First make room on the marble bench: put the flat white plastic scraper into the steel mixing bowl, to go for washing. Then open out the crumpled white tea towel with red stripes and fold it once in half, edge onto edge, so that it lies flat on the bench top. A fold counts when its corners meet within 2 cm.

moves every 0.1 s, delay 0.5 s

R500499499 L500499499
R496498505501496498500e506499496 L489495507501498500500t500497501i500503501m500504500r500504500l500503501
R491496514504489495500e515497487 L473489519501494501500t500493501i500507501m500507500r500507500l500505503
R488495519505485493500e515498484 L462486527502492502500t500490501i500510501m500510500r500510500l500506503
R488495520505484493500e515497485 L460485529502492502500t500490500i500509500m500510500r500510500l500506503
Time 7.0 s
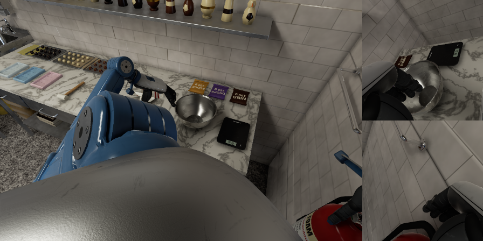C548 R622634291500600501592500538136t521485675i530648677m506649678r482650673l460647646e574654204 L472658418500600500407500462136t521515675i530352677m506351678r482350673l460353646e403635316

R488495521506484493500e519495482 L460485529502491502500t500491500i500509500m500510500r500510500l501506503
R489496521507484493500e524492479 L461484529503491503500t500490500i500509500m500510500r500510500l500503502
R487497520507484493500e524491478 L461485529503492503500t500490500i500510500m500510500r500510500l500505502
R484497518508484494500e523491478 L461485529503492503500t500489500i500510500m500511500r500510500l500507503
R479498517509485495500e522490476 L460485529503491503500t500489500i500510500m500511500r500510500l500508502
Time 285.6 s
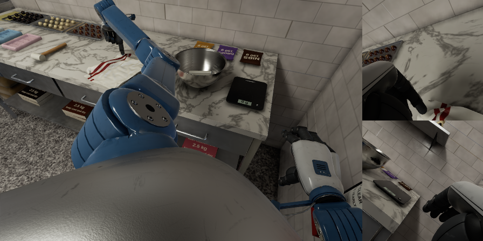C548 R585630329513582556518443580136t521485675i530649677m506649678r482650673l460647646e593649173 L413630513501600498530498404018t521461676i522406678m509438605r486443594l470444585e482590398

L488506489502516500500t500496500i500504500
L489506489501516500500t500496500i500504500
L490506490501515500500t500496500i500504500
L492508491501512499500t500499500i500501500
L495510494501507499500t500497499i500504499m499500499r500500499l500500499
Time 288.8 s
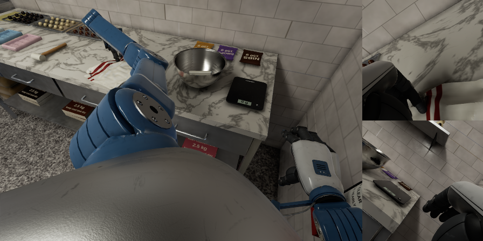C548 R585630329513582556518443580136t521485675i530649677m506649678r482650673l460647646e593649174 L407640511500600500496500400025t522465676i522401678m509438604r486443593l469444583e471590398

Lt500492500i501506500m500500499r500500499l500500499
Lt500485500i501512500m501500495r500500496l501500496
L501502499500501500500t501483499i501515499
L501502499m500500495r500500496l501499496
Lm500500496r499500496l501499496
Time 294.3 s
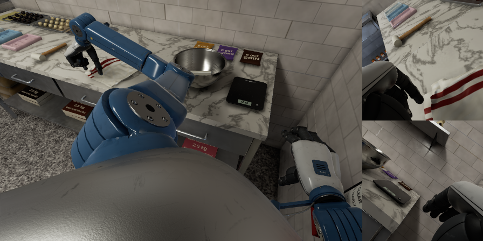C548 R585630329513582556518443580136t521485675i530649677m506649678r482650673l460647646e593649174 L384633464506600504589496454060t522490677i521378679m509438605r486443594l470444585e496602393

Li500500499
L500502499i500500499
hold
hold
L501502498500500500500
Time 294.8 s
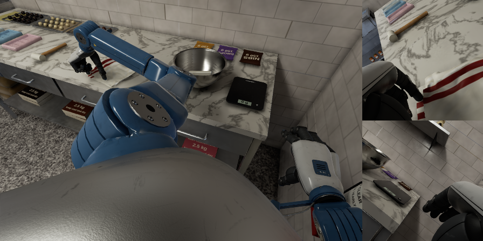C548 R585630329513582556518443580136t521485675i530649677m506649678r482650673l460647646e593649174 L385640465507600504589496454068t521495677i521373679m509438605r486443594l470444585e498604391

L501503498501500501500
L501503498500500501500
Li499500501
hold
hold
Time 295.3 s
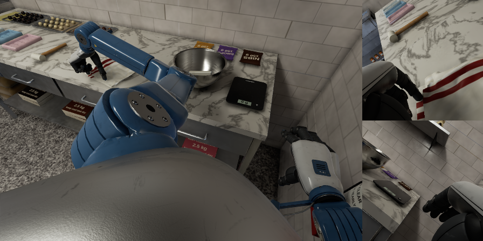C548 R585630329513582556518443580136t521485675i530649677m506649678r482650673l460647646e593649174 L385640465507600505589496454068t521495677i521373677m509438605r486443594l470444585e498604391

L500503498501500501500i500501500
L500504498501500502500t500497500i500502500r500500499
Lt500492500i501506500m500500497r500500497l501500497
Lt500488500i501510500m500501495r500500496l501499496
L500504499501500501500t500490500i501507500r500500496
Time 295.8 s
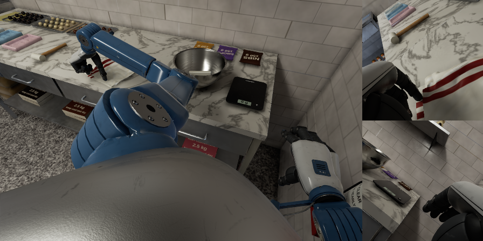C548 R585630329513582556518443580136t521485675i530649677m506649678r482650673l460647646e593650174 L385640465504600506589499454069t521495677i521372678m509438605r486443594l470444585e499606390

Lt500492500i500505500m500500495r500500496l501499496
Lt500493500i500503500m500500495r500500496
Li500502500m500499496r499499496l500499497
Lm500499499r499498498l500500499
Lm500499502r500499501l500501501
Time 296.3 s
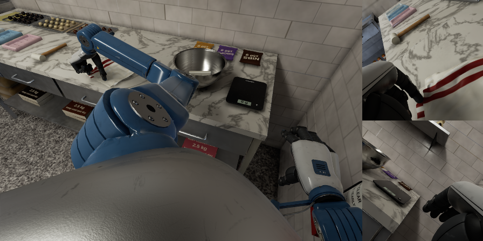C548 R585630329513582556518443580136t521485675i530649677m506649678r482650673l460647646e593650174 L385640465503600506589500454060t522490676i522380678m509439601r486443591l470444581e500606390

Lm500500503r500500503l500501502
Lt497512502i507485500r500500502
Lt497509503
Lt496512501i506487500
Lt496517498
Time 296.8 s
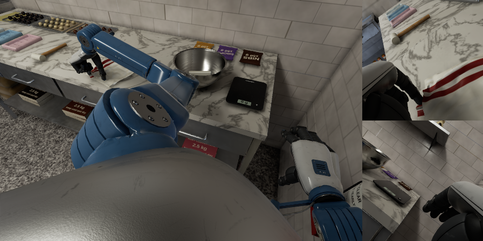C548 R585630330513582556518443580136t521485675i530649677m506649678r482650673l460647646e593650174 L385640465503600507589500454055t521487676i522383678m509438596r486442586l470443578e500606390

Lt496519496
hold
Lt499506498
hold
hold
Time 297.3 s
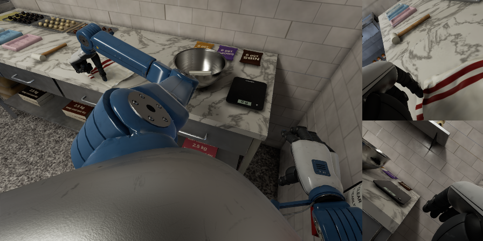C548 R585630330513582556518443580136t521485675i530649677m506649678r482650673l460647646e593650174 L385640465504600506589500454075t519498679i529366678m509438599r486442588l469443579e500606390

hold
L500493497
L499485496
L499486496
hold
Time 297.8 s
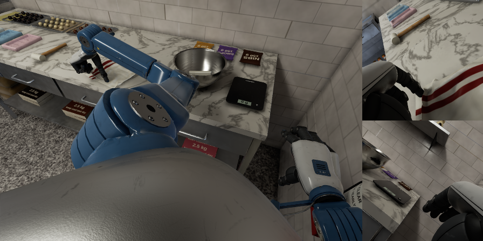C548 R585630329513582556518443580136t521485675i530649677m506649678r482650673l460647646e593649174 L385641465503600507589501454089t516513675i529367679m509438599r486442588l469443579e500606390

hold
L499499499
hold
hold
Lt504483502
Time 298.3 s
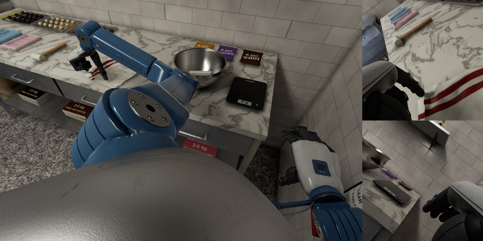C548 R585630329513582556518443580136t521485675i530649677m506649678r482650673l460647646e593649174 L385637463502600507589501454092t515515675i530366678m509438599r486442588l469443579e500606390

Lt504482503
Lt504481501
Lt503483500
hold
hold
hold
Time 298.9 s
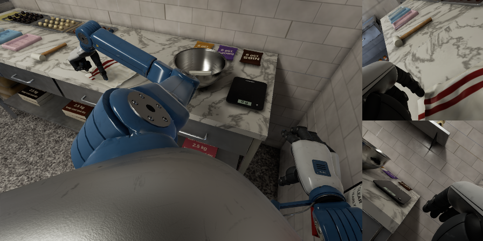C548 R585630329513582556518443580136t521485675i530649677m506649678r482650673l460647646e593649174 L385637464502600507589501454087t516510676i530366678m509438599r486442588l469443579e500606390

hold
hold
L502499492499495498500
L503502486498490496500
L502506488499492497500
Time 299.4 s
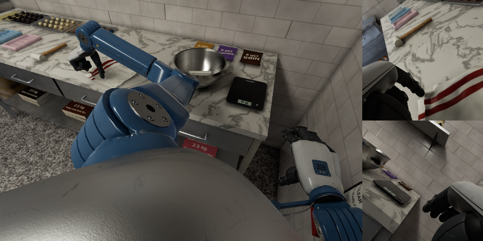C548 R585630329513582556518443580136t521485675i530649677m506649678r482650673l460647646e593649174 L385637464502600507589501454061t522484677i530366678m509438599r486442588l469443579e500606390

L501510495
L500510499
L499508499
hold
hold
hold
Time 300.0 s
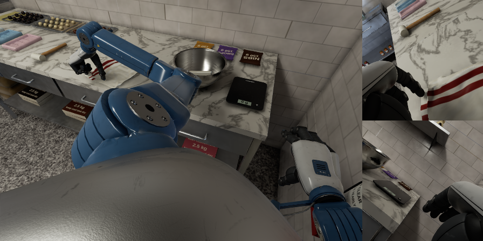C548 R585630329513582556518443580136t521485675i530649677m506649678r482650673l460647646e593649174 L386639460505600506593497463061t522484677i530366678m509438599r486442588l469443579e502605390

Lt496515501
Lt496513502
Lt496514501
Lt496519497
Lt496521495
Lt497515496
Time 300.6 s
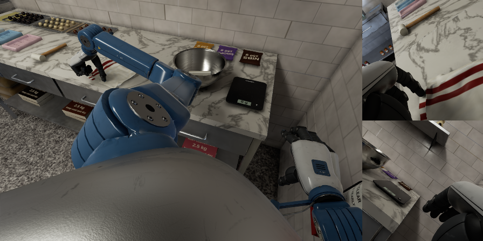C548 R585630330513582556518443580136t521485675i530649677m506649678r482650673l460647646e592650174 L386640460505600506593498463062t522485677i530365678m509438599r486442588l469443579e502606390

hold
L500505499
hold
hold
L500491499
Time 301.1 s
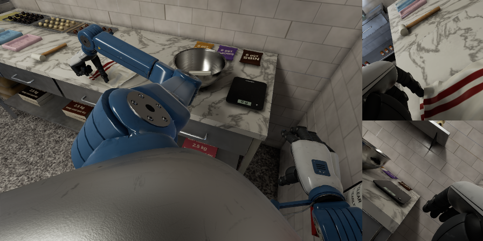C548 R585630330513582556518443580136t521485675i530649677m506649678r482650673l460647646e592650174 L386640460504600507593499463088t516511676i530366678m509438599r486442588l469443579e502606390

L503479499
L514476496
L527483492
L531490491
L525494493
L513498496
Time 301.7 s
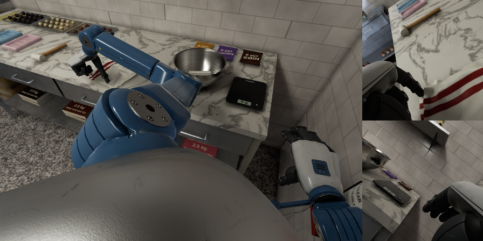C548 R585630329513582556518443580136t521485675i530649677m506649678r482650673l460647646e593650174 L386640460504600507593499463092t515515675i530365678m509438599r486442588l469443579e503606389

L504499498
hold
hold
Lt503487502i500506500
Lt505476503i501517501
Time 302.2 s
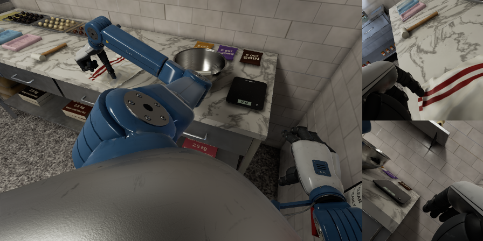C548 R585630329513582556518443580136t521485675i530649677m506649678r482650673l460647646e592649174 L398632457504600507593498464092t515515675i530365678m509438599r486442588l469443579e512605387

Lt506463504i501517501
Lt504467502i500517500
Lt504469500i500517499
Lt504471498i500514499
hold
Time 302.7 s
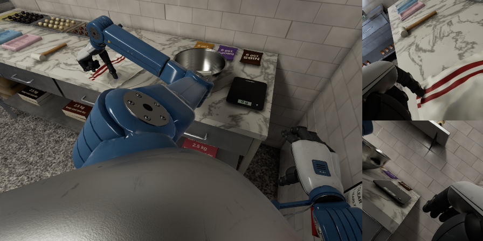C548 R585630329513582556518443580136t521485675i530649677m506649678r482650673l460647646e593649174 L399632457505600506593497463087t516511676i530367678m509438599r486442588l469443579e513605387

hold
Lt500497499
hold
hold
Lt499517500i499486501
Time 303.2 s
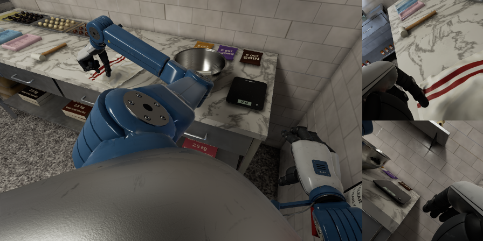C548 R585630329513582556518443580136t521485675i530649677m506649678r482650673l460647646e593649174 L399632457505600506593497463020t524459678i530397678m509438599r486442588l469443579e513605387

Li499483501
Lt498517500i499483501
Li500483500
Li500484499
Li501489498
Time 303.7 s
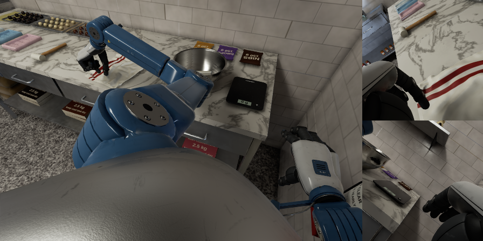C548 R585630329513582556518443580136t521485675i530649677m506649678r482650673l460647646e593649174 L399632457505600506593497463009t525449677i530399678m509438599r486442588l469443579e513605387

Lt500501500i500495499
hold
hold
hold
hold
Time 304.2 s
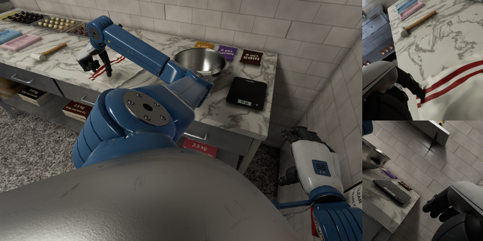C548 R585630329513582556518443580136t521485675i530649677m506649678r482650673l460647646e593649174 L399632457505600506593497463045t523469677i529368679m509438599r486442588l469443579e513605387

L507502490500505500500
L515505482500508500500e514513488
L515509483500507501500
L509512488500505500500
L503514494
L500514497
L499510499500500500500
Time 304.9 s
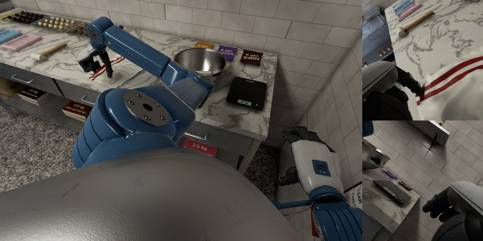C548 R585630329513582556518443580136t521485675i530649677m506649678r482650673l460647646e593649174 L402633454505600505591497459047t523470677i530365678m509438599r486442588l469443579e514606386

L500506499
hold
hold
hold
hold
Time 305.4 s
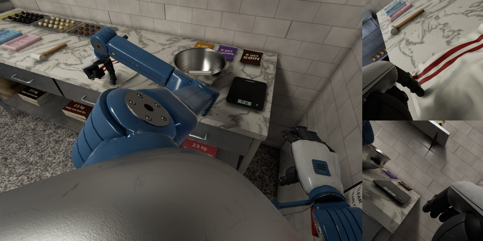C548 R585630329513582556518443580136t521485675i530649677m506649678r482650673l460647646e593649174 L405640451505600505588498453047t523470677i530365678m509438599r486442588l469443579e519611381

L499505499499500498500
L499505499499500497500
hold
hold
L501505499498500498500t496524500
hold
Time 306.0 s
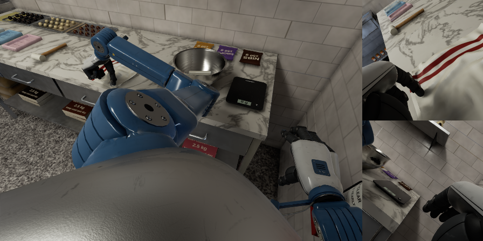C548 R585630330513582556518443580136t521485675i530649677m506649678r482650673l460647646e592650174 L405640451505600505588498453047t523470677i530365678m509438599r486442588l469443579e518612381

hold
hold
L500505499
hold
hold
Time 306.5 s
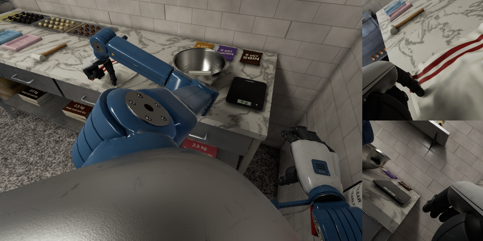C548 R585630330513582556518443580136t521485675i530649677m506649678r482650673l460647646e592650175 L404640451506600505588497453060t521482677i530365678m509438599r486442588l469443579e518611382

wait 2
L501491501
L503478504
L506473513499499499500
L511478522499498500500
L516485533499498502500
L519491541500497503500
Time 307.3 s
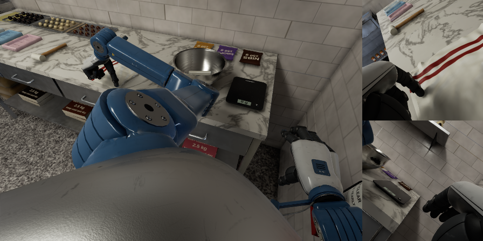C548 R585630330513582556518443580136t521485675i530649677m506649678r482650673l460647646e592650175 L405640451506600505588498453071t519493677i530365678m509438599r486442588l469443579e518612382

L521495545500497503500
L521496545500497502500
L520498545500496502500
L520499545501495502500
L521500545501495501500
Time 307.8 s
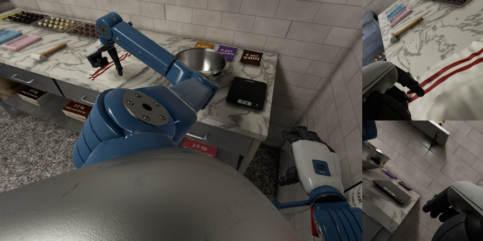C548 R585630329513582556518443580136t521485675i530649677m506649678r482650673l460647646e593649174 L410630463504600503590498456071t519494677i530365678m509438599r486442588l469443579e518606385

L521501545500494500500
L520502545500494500500
L519501545501495500500
L518501540501495499500
L516500534501496499500
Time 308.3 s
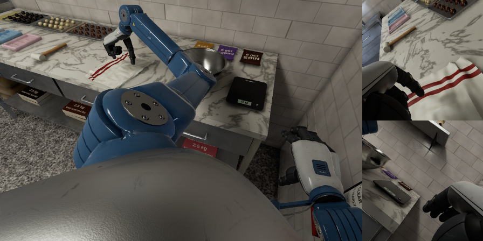C548 R585630329513582556518443580136t521485675i530649677m506649678r482650673l460647646e593649174 L422629488500600502593501464071t519494677i530365678m509438599r486442588l469443579e515600389

L512499527502497499500
L509499519502498499500
L505499510
L502499503
hold
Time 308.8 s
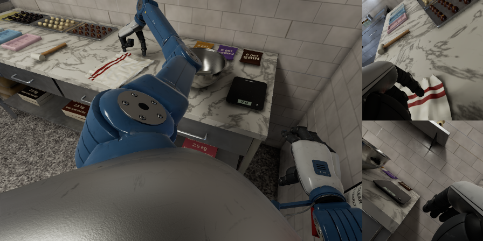C548 R585630329513582556518443580136t521485675i530649677m506649678r482650673l460647646e592649173 L432631512499600499597501475071t519494677i530365678m509438599r486442588l469443579e501588397

hold
L497498498501501499500
L486497496500507498500
L474497494499513497500
L469497494499515497500
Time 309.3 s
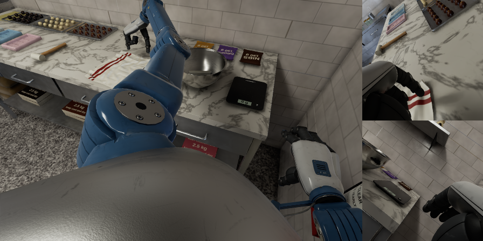C548 R585630329513582556518443580136t521485675i530649677m506649678r482650673l460647646e593649173 L436631520499600499597501478071t519494677i530365678m509438599r486442588l469443579e491578401

L471498495500514497500
L479504497500511498500
L488510498500506499500
L495514500
L498513500
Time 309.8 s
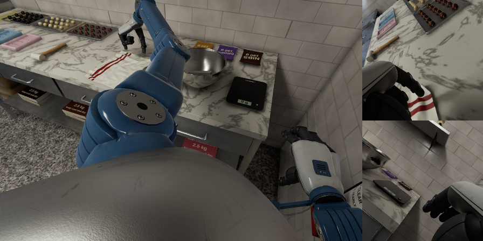C548 R585630329513582556518443580136t521485675i530649677m506649678r482650673l460647646e592649173 L429631519502600498594497465071t519494677i529365678m509438599r486442588l469443579e491580401

L499510501500500500500
L498507501
L498505500
L500505499
L501504499500500499500
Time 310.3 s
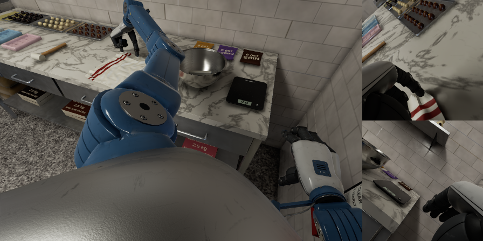C548 R585630329513582556518443580136t521485675i530649677m506649678r482650673l460647646e593649173 L421636519505600497588494453071t519494677i530365678m509438599r486442588l469443579e486582401

L501504499
hold
hold
L502493498
L505483498499498499500
